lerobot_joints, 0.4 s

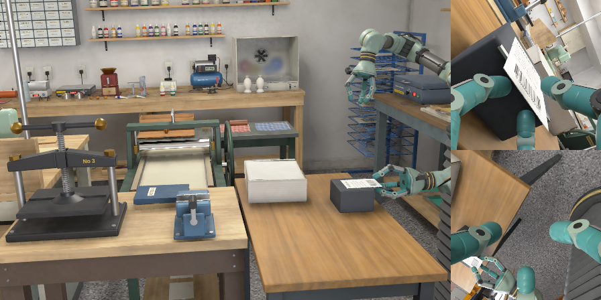R joints 135 57 -117 106 -91 89 19, 484 -276 277, 25 25 -93, -97 4 -25, 50, tips 0 -33 147, 29 16 147, -28 16 147. L joints 44 36 -83 122 -12 -100 -61, 556 136 72, 100 0 0, 0 0 100, 32, tips 0 24 147, 21 -12 146, -21 -12 147. Torso joints 342. Base. Camera 1132 1608 622, -6 -96 -27, -100 7 -3
{"right_j1.pos": 135.4, "right_j2.pos": 57.0, "right_j3.pos": -116.7, "right_j4.pos": 106.3, "right_j5.pos": -90.8, "right_j6.pos": 89.2, "right_j7.pos": 18.9, "right_grip.pos": 35, "right_thumb_x.pos": 0.0, "right_thumb_y.pos": -32.8, "right_thumb_z.pos": 146.5, "right_index_x.pos": 28.6, "right_index_y.pos": 16.3, "right_index_z.pos": 146.7, "right_middle_x.pos": -28.2, "right_middle_y.pos": 16.4, "right_middle_z.pos": 146.7, "left_j1.pos": 43.7, "left_j2.pos": 36.3, "left_j3.pos": -82.8, "left_j4.pos": 121.7, "left_j5.pos": -11.8, "left_j6.pos": -99.6, "left_j7.pos": -60.6, "left_grip.pos": 22, "left_thumb_x.pos": 0.0, "left_thumb_y.pos": 23.8, "left_thumb_z.pos": 146.9, "left_index_x.pos": 20.6, "left_index_y.pos": -11.9, "left_index_z.pos": 146.3, "left_middle_x.pos": -20.9, "left_middle_y.pos": -12.0, "left_middle_z.pos": 146.8, "t1.pos": 342.0, "forward.pos": 0.0, "left.pos": 0.0, "turn_left.pos": 0.0}

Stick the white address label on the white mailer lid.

{"right_j1.pos": 135.4, "right_j2.pos": 57.1, "right_j3.pos": -116.7, "right_j4.pos": 106.4, "right_j5.pos": -90.8, "right_j6.pos": 89.2, "right_j7.pos": 18.9, "right_grip.pos": 35, "right_thumb_x.pos": 0.0, "right_thumb_y.pos": -33.1, "right_thumb_z.pos": 146.6, "right_index_x.pos": 28.9, "right_index_y.pos": 16.5, "right_index_z.pos": 146.8, "right_middle_x.pos": -28.5, "right_middle_y.pos": 16.6, "right_middle_z.pos": 146.8, "left_j1.pos": 43.7, "left_j2.pos": 36.3, "left_j3.pos": -82.8, "left_j4.pos": 121.8, "left_j5.pos": -11.8, "left_j6.pos": -99.6, "left_j7.pos": -60.5, "left_grip.pos": 11, "left_thumb_x.pos": 0.0, "left_thumb_y.pos": 13.4, "left_thumb_z.pos": 146.9, "left_index_x.pos": 14.2, "left_index_y.pos": -8.6, "left_index_z.pos": 146.4, "left_middle_x.pos": -12.8, "left_middle_y.pos": -7.1, "left_middle_z.pos": 146.9, "t1.pos": 342.0, "forward.pos": -0.1, "left.pos": 0.0, "turn_left.pos": 0.0}
